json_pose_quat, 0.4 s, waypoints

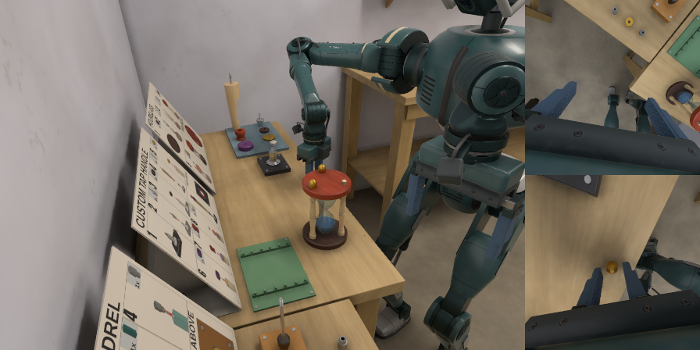R 316 -280 843, 0 0 -100, -98 -19 0, 33. L 519 237 1080, 1 0 -100, 0 -100 0, 110. Base. Camera 946 418 1423, -46 -72 -52, -82 57 -7
{"right": {"position": [0.316, -0.280, 0.843], "rotation": [0.002, -0.773, 0.635, -0.001], "gripper": 0.033}, "left": {"position": [0.519, 0.237, 1.080], "rotation": [0.001, -1.000, 0.000, -0.003], "gripper": 0.110}, "base": [0.000, 0.000, 0.000]}

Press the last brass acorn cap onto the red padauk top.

{"right": {"position": [0.317, -0.280, 0.837], "rotation": [0.000, -0.775, 0.633, -0.005]}, "left": {"rotation": [0.000, -1.000, 0.000, 0.000]}, "base": [-0.001, 0.000, 0.000]}
